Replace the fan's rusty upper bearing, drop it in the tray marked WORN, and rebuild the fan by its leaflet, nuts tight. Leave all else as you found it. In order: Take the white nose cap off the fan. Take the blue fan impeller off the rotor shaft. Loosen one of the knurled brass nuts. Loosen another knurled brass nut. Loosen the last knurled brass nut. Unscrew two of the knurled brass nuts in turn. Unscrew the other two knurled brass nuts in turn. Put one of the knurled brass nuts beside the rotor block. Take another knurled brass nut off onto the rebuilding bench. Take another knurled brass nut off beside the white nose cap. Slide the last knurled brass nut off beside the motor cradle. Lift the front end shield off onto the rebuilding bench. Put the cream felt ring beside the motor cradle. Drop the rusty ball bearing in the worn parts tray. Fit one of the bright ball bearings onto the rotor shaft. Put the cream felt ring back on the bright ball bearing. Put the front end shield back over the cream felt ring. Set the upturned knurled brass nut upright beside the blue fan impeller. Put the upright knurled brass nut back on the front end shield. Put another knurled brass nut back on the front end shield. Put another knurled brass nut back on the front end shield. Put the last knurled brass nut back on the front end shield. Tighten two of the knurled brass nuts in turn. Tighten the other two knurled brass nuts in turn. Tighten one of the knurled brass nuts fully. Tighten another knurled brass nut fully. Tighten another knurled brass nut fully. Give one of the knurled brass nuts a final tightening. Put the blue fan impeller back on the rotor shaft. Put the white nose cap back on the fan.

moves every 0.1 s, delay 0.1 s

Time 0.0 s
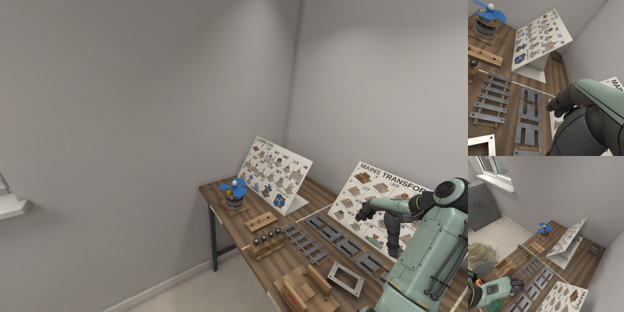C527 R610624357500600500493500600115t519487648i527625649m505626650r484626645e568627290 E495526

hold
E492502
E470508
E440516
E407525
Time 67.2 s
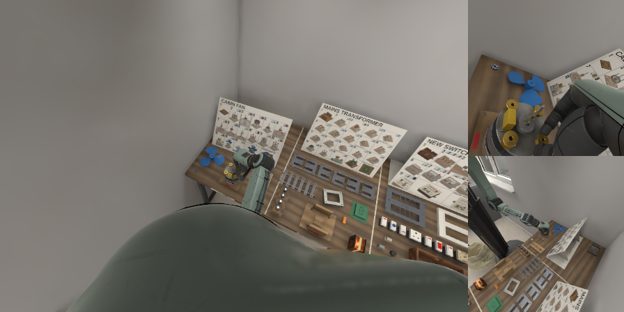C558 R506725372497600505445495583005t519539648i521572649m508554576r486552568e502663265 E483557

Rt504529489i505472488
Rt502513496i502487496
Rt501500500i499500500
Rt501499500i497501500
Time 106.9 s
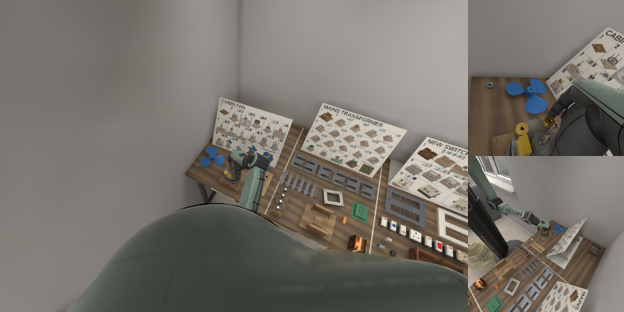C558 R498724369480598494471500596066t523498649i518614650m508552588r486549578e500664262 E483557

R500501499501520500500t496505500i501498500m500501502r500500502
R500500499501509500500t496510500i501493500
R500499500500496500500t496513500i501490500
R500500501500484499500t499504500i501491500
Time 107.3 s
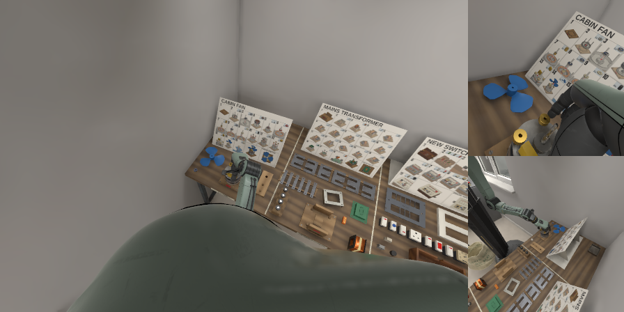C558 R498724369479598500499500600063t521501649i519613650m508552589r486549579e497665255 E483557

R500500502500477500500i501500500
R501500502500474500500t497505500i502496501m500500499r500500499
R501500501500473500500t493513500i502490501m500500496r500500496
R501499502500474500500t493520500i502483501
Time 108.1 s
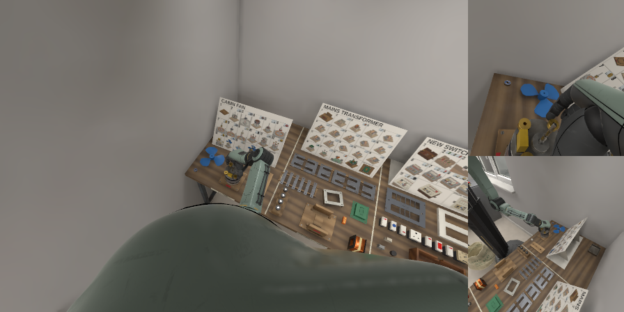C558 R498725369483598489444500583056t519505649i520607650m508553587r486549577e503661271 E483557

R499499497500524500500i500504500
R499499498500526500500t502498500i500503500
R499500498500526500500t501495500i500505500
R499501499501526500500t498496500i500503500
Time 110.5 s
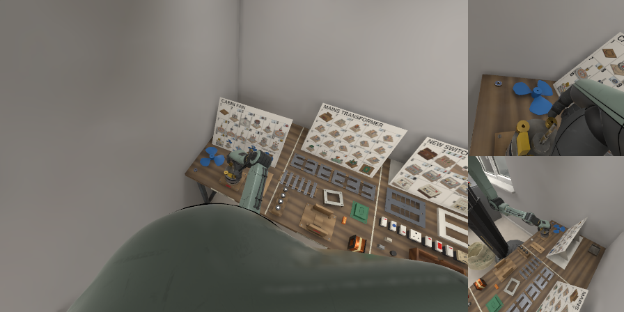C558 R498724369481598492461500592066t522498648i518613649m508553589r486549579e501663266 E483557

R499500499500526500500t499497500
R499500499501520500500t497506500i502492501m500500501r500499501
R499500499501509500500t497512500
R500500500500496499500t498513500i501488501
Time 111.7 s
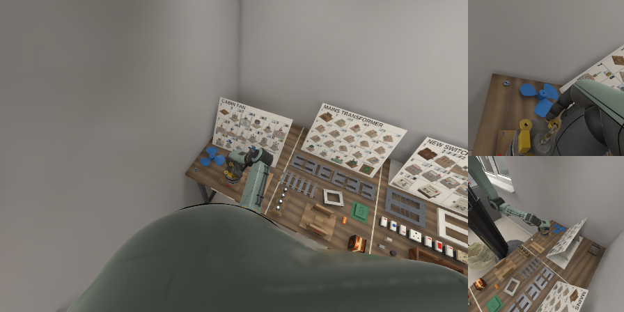C558 R498724369483598489444500583055t518504649i520605651m508553584r486548574e503661271 E483557

R500499499500516500500t504495500i498507499
R499500498500523500500
R499500498500525500500t502498500i500502500
R500500499500526500500t502497500i500504500
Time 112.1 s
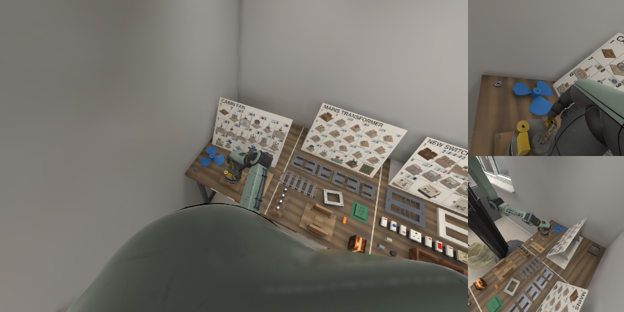C558 R498724369481598492461500592066t523498649i518613650m508553587r486548577e501663266 E483557

R500500499501526500500
R500500499501520499500t495503500i501499501m500500503r500500503
R499500499500509499500t495508500i501499501
R499500500500496500500t496511499i501499500
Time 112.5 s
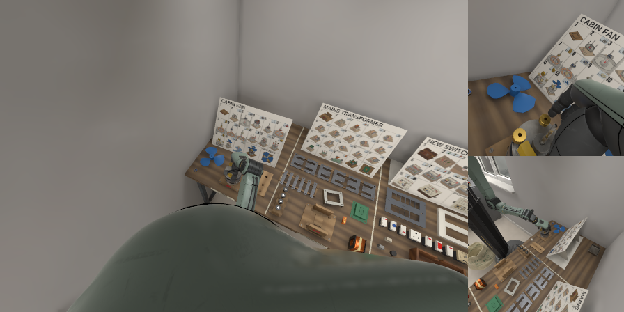C558 R498724369479598499496500600070t524496649i519616650m508553587r486548577e497665255 E483557

R500501501500484500500t498503500
R501500502500477500500t499501500i500494500m500500499r500500499
R502499502500474500500t498506501i500489501m500500496r500500497
R501499503500474500500t499514501i501484502r500500496
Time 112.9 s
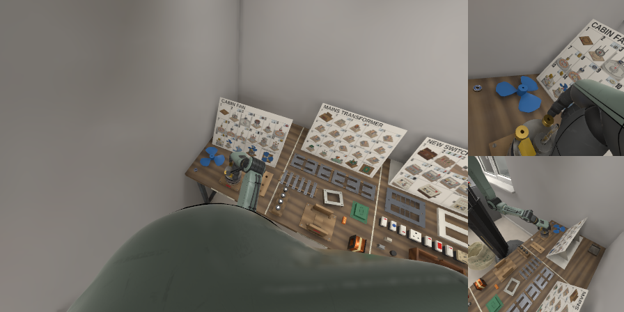C558 R497725369480598495477500597063t522501649i519614650m508553589r486548580e499664260 E483557

R501500502500474500500t499515501i501486502m500500496r500500496
R500500501500480501500t501508501i501495501m500499500r500500499
R499500500499491501500t503496500i499504499m500500503r500500503
R499500498499504500500t503492500m500500503r500500503
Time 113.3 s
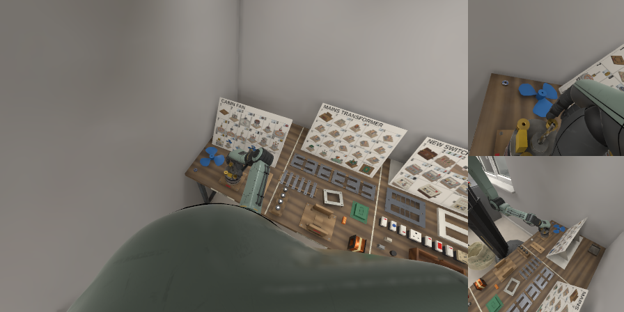C558 R498724369483598489445500583053t518508649i520607651m508553585r486548575e503661271 E483557

R499500498500516500500t503493499i500506499
R499500498501523500500t501496500i500503500
R500499499501525500500t501497500i500503500
R500500499500526500500t502497500i500503500
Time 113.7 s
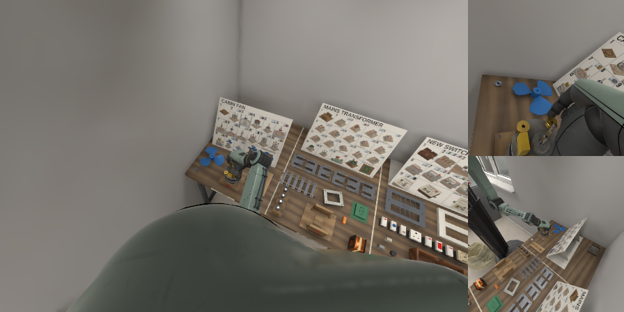C558 R498724369481598492461500592066t520499649i519614650m508553588r486548578e501663266 E483557

R499500499500526500500
R499500499501520499500t499503500i501497500m500500502r500500502
R500499499501509499500t498507500i500492500
R500499500500496500500t498510500i500489500r500500501
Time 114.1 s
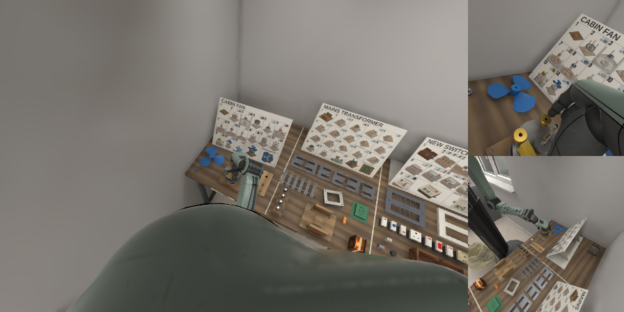C558 R497724369479598499496500600069t521497649i519616650m508553588r486548579e497665255 E483557

R500500502500484500500t499501500i500499500
R500501502500477500500t500503500i501496501m500500498r500500498
R501501501500474500500t497510501i502490502m500499496r500500496
R501500502500474500500t497516501i502484502
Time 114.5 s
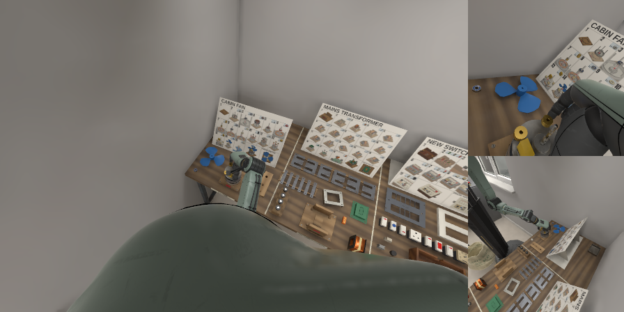C558 R497724369480598496477500597063t522500649i518612650m508553589r486548579e499664260 E483557

R501499502500474500500t493516500i502485501m500500496r500500496
R502499502500479500500t497508500i501494500m500500499r500500499
Rt500498500i498506499m500501502r500500502
Rt501494500i498512499m500500503
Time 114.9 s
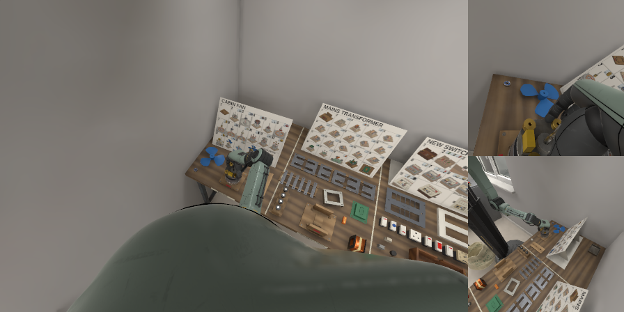C558 R498724369483598489445500583052t524505649i521600651m508552585r486548575e503661271 E483557

Ri498510499
Rt501497500i499504500
Rt498495500i500505500m500500501r500500501
R500500500t497496500r500500502
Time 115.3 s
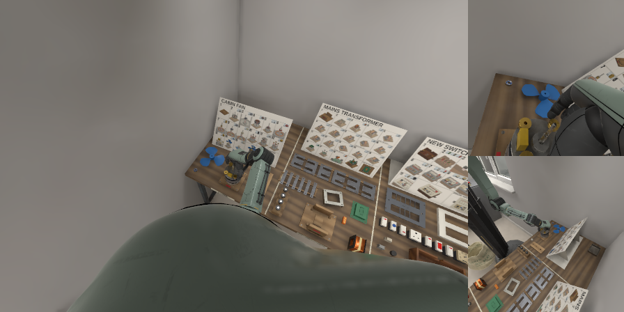C558 R498724369483598489443500582064t525500649i519613650m508552588r486548578e504661272 E483557

R500495500499501500500t496497500i501502500m500500502
R500486500499503500500
R499484500500511500500
R500491499500522500500t499500500
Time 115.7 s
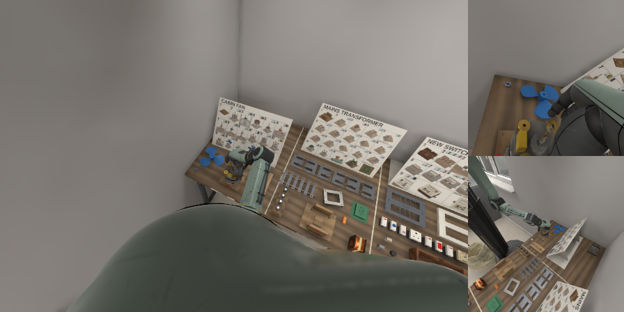C558 R498721369483598488445500583070t521495649i519616650m508552589r486548579e503661271 E483557

R500497498500529500500
R500499498501531500500
R500500498501530500500
R500500499500528500500
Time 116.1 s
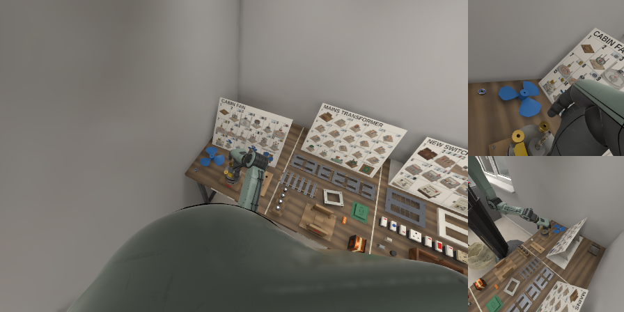C558 R498719369480598496481500598070t520495649i519616650m508552590r486548579e499664259 E483557

R499500499500527499500
R499500499501526499500
R499500499501525500500
R500499499500525500500
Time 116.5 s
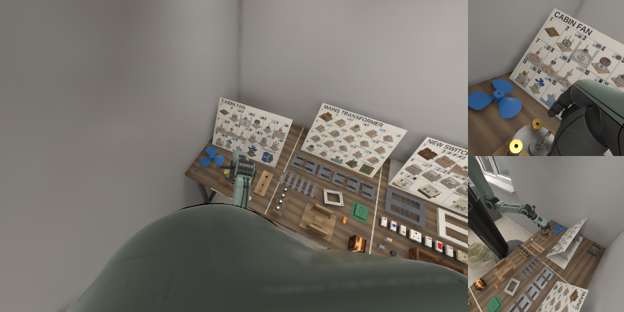C558 R498719369480598505523500597070t520495649i519616650m508552590r486548579e495665250 E483557

R500499499500525499500
R499500500500525499500
R499500499500525500500
R499500499500526500500
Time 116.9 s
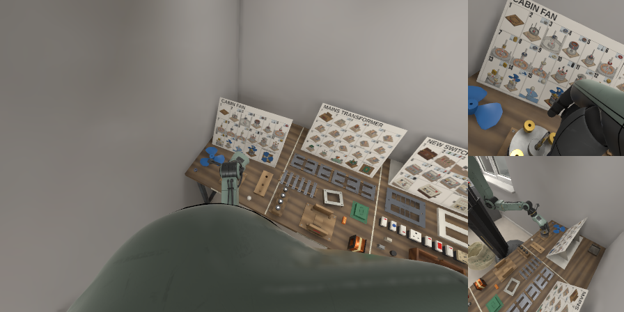C558 R498718369483598512558500582070t520495649i519616650m508552590r486548579e494666248 E483557

R498500500499528500500
R498500500499530500500
R498500500499531499500
R498500500499531499500
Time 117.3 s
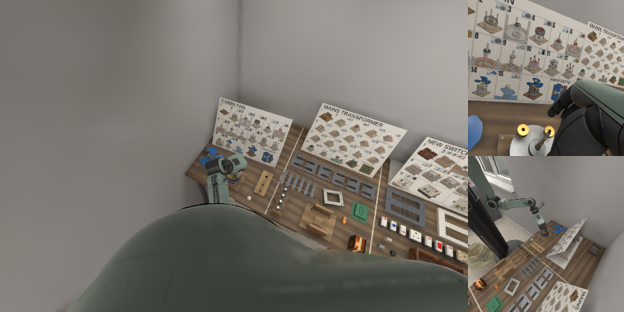C558 R497718369489598518586500550070t520495649i519616650m508552590r486548579e492665254 E483557

R499500500499530500500
R499501500499527500500
R499504500499518500500
R499507499499508500500
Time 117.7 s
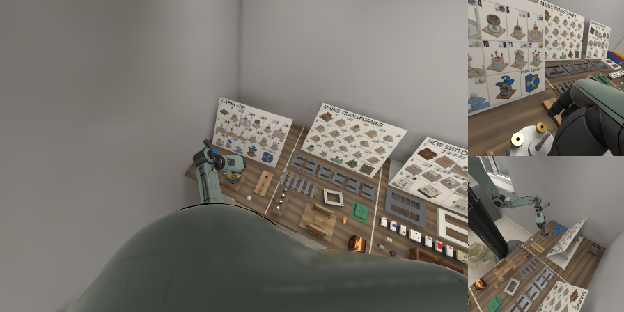C558 R498718368499598522600500508070t520495649i519616650m508552590r486548579e488663266 E483557

R500505499
R500502500
hold
hold
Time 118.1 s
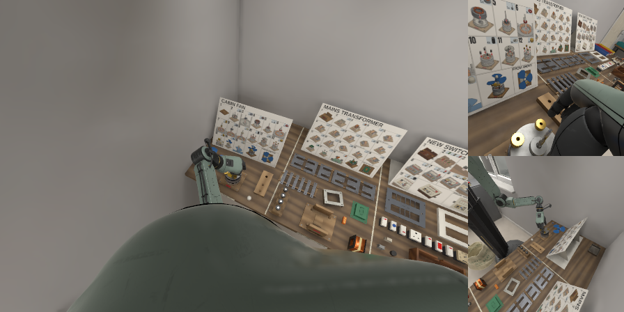C558 R497720368500598521600500500070t520495649i519616650m508552590r486548579e487662269 E483557

R500503500
R501507500
R501509500
R500509500
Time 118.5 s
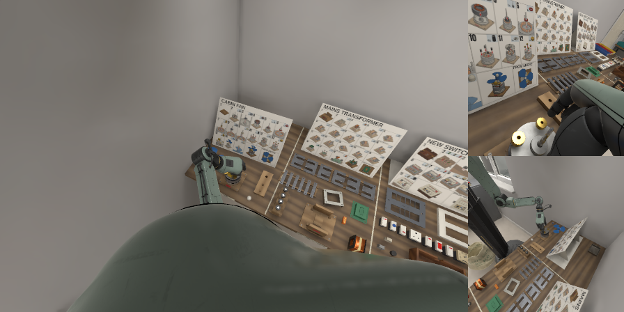C558 R497722368500598521600500501070t520495649i519616650m508552590r486548579e487662269 E483557

R500508500
R500505500
R500502500500499501500t499503500i500496500
R500501499500497501500t499507500i500493500
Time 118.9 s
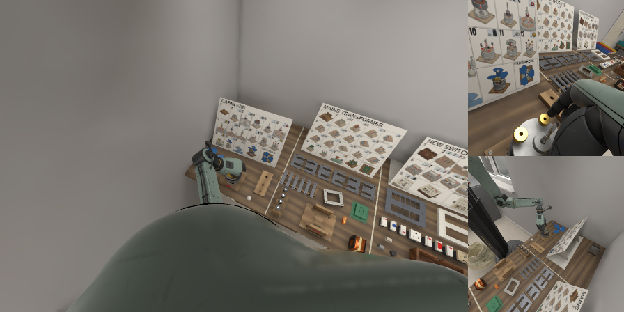C558 R497725369500598521600500501070t520495649i519616650m508552590r486548579e487662269 E483557

R501500499500489500500t500510499i500490499
R501500499500480500500t500509499i500491499
R501499500500476500500t499498500i501500500
R501499500501474500500t496503501i502495502m500500498r500500499
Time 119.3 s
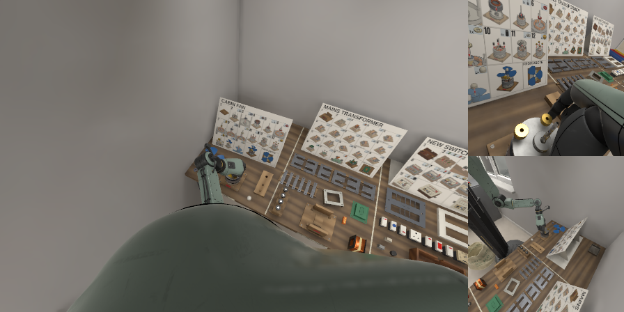C558 R498726368496598520599500517061t522501648i518610649m508552590r486548579e489663263 E483557

R501499500501473500500t495510501i503488502m500500496r500500496
R501500499501475500500t498511501i501489501m500500497r500500497
R501500500501485500500t502502500i500498500m500500501r500500501
R500500500500497500500t504494500i499505499m500500503
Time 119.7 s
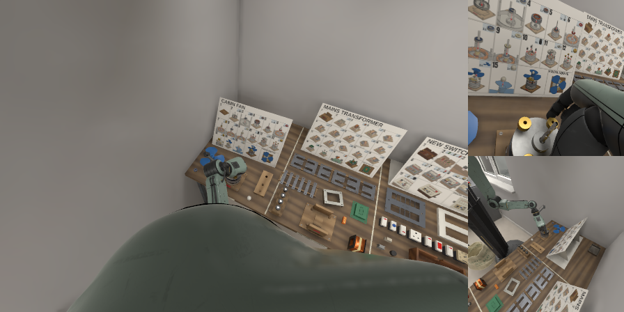C558 R498725368489598517585500553058t518503649i520608650m508552586r486548576e492665254 E483557

R498500500500510500500t504492499
R498500500501521500500i499505499
R498500500500525500500t500495500i500506500
R499500501500526500500t499496500i499506500
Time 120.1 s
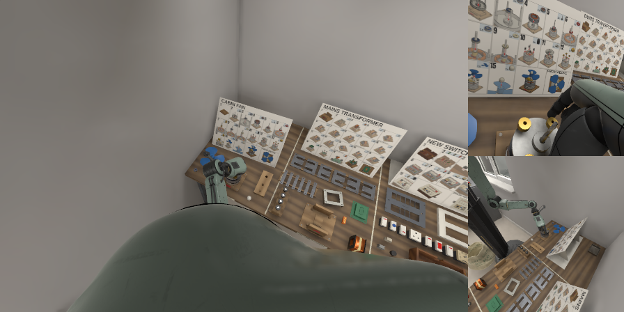C558 R498725368491598519591500542066t522498649i519613649m508552589r486548579e492665256 E483557

R499500501500526500500t499498500i500504500
R499500500499524500500t498503500i501495501r500500501
R499500500499514500500t498507500i501491501
R500500500499503500500t498509500i500488500
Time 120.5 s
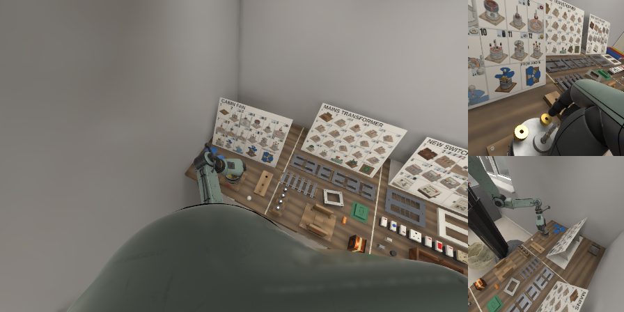C558 R498725368499598521600500505071t521495649i519617650m508552589r486548579e488662267 E483557

R501499500499490500500t499510500i500490500
R501499499500479500500t500501500i501500500
R501499499500475500500t499504501i501496501m500500498r500500498
R501499499500474500500t494511501i502489502m500500496r500500496
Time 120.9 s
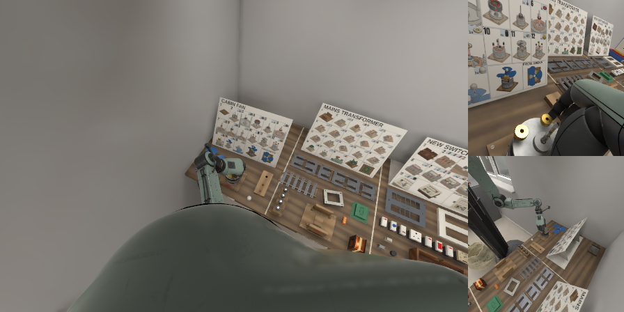C558 R498725368496598520599500517061t523502649i518610649m508552589r486548580e489663264 E483557

R501500500501474500500t494516501i502484502
R501500500501475500500t496512500i502488501
R502500499500484500500t500503500i500498500m500500501r500500501
R502500498500497500500t504496500i498505499m500500503r500500503
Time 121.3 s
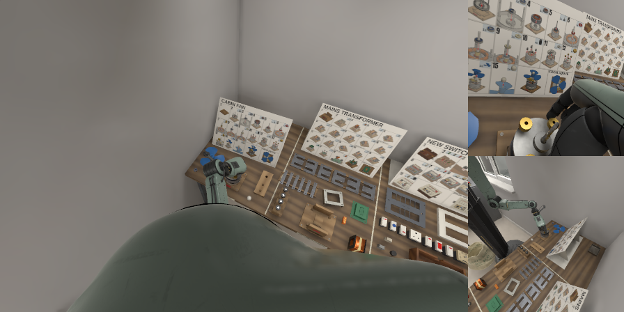C558 R498725368489598517585500552058t519503649i520607651m508552586r486548576e492665254 E483557

R500500499501510500500t504494500i498507499
R498500500501520500500t503495500
R498500501500525500500i500503500
R498500501499526500500t501496500i500504500
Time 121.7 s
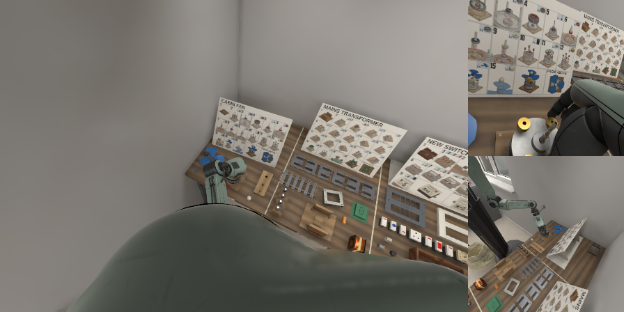C558 R498725368491598519590500543065t522498649i518613650m508552588r486548579e491665256 E483557

R499501500499526500500
R499500500500524500500t496502500i501498500m500500501r500500501
R499499500500515500500t496507500i501493500
R500500501499503500500t497510500i501490500
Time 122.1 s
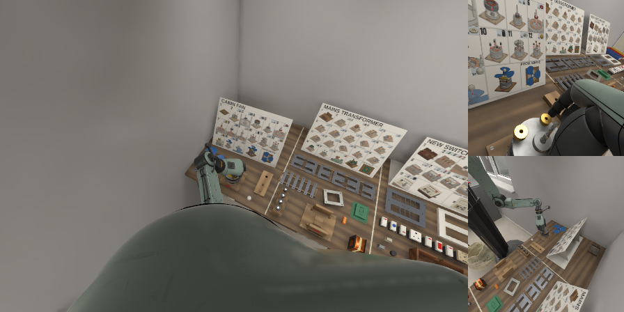C558 R498725368499598521600500506070t523495649i519616650m508552589r486548579e488663267 E483557

R501500500499489500500t499510500i500495500
R501500499499479500500t499498500i500499500
R501499499500475500500t498501500i501495501m500500499r500500499
R501499499500474500500t493507500i502488501m500500497r500500496
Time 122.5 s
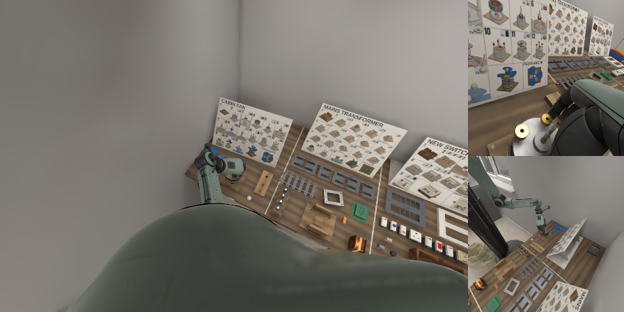C558 R498725368496598520599500517060t524503649i518611649m508552589r486548580e489663264 E483557

R501500500501474500500t496516500i503482501m500500496
R501500500501475500500t497513501i502487501m500500498r500500498
R501500499501485500500t500503500i500497500m500500501r500500502
R501500499501497500500t504495500i498505499m500500503r500500503
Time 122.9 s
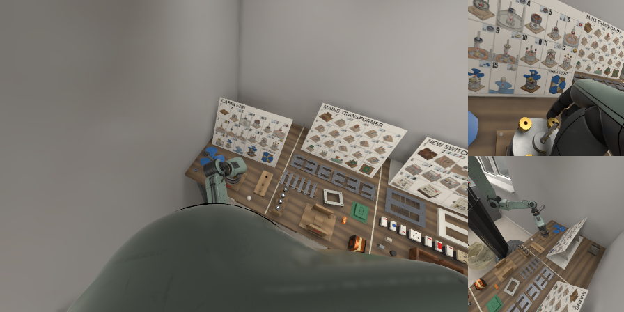C558 R498725368489598517585500552058t519503649i520607650m508552586r486548576e492665254 E483557

R499500499500510500500t504494500i498506499
R499500500500520500500t502495500i498505500
R498500501500525500500t500497500i499503500
R498500501500526500500t501496500i500504500
